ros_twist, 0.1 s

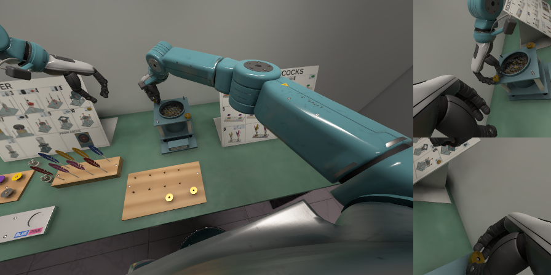R 690 26 159, 1 2 -100, 89 46 2, 19, tips 16 28 125, 22 63 125, 4 61 125. L 634 189 253, 0 0 -100, -59 80 0, 19, tips 15 -30 125, 21 -64 126, 4 -64 125. Base. Head -19 53. Camera 155 -24 533, 57 -20 -80, -33 -95 0

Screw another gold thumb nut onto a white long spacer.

right_twist: {linear: {x: 0.006, y: -0.001, z: -0.004}, angular: {x: 0.00, y: 0.00, z: 0.00}}
right_gripper: {position: 0.003}
right_thumb: {thumb_x: 0.000, thumb_y: 0.000, thumb_z: 0.000}
right_index: {index_x: 0.000, index_y: 0.000, index_z: 0.000}
right_middle: {middle_x: 0.000, middle_y: 0.000, middle_z: 0.000}
left_twist: {linear: {x: 0.000, y: 0.000, z: 0.000}, angular: {x: 0.00, y: 0.00, z: 0.00}}
left_gripper: {position: 0.019}
left_thumb: {thumb_x: 0.000, thumb_y: 0.000, thumb_z: 0.000}
left_index: {index_x: 0.000, index_y: 0.000, index_z: 0.000}
left_middle: {middle_x: 0.000, middle_y: 0.000, middle_z: 0.000}
cmd_vel: {linear: {x: 0.000, y: 0.000}, angular: {z: 0.00}}
head: {pan: 0.00, tilt: 0.00}
